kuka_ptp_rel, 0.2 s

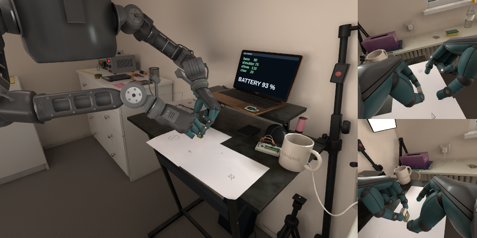R joints 47 11 -70 85 -149 40 -101, 536 187 120, -11 69 -71, 99 15 0, 33, tips 15 13 125, 15 80 126, 6 43 74, -10 40 67. L joints 17 54 -32 115 37 -57 60, 527 230 108, 5 -36 -93, -99 -15 1, 6, tips 15 -32 124, 16 -61 125, 7 -45 63, -10 -43 56. Torso joints 496. Camera 940 -208 413, -70 58 -42, 63 77 0

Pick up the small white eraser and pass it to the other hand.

R: PTP_REL {A1 -1.01, A2 -1.37, A3 0.55, A4 -1.20, A5 -1.03, A6 -0.10, A7 -0.50}
R: GRIP(28.1)
R: SET_thumb({thumb_x 0.0, thumb_y 5.3, thumb_z 0.0})
R: SET_index({index_x 0.0, index_y -5.2, index_z 0.0})
L: PTP_REL {A1 0.03, A2 0.10, A3 0.06, A4 0.13, A5 0.11, A6 -0.11, A7 0.03}
L: GRIP(0.0)
SET_torso({t1 -1.1})
